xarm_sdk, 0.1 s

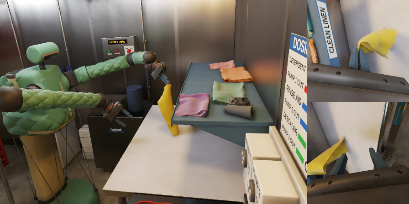R 729 -146 1029, 69 22 -69, -66 -22 -72, 60. L 949 32 1219, 63 -36 -69, -60 34 -72, 3. Base. Camera 1329 -1417 1646, -30 89 -34, 95 29 -8
right.set_servo_cartesian([729.0, -145.8, 1029.2, -133.8, -0.1, -71.7])
right.set_gripper_position(466)
left.set_servo_cartesian([949.4, 32.0, 1219.2, -133.7, 0.0, -119.6])
left.set_gripper_position(22)
base.move(0.0, 0.0, 0.0)

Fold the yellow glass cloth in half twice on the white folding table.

right.set_servo_cartesian([729.1, -146.0, 1028.9, -133.8, -0.2, -71.8])
left.set_servo_cartesian([925.4, 43.4, 1205.5, -133.3, 0.0, -118.6])
left.set_gripper_position(43)
base.move(-0.2, 0.0, 0.0)
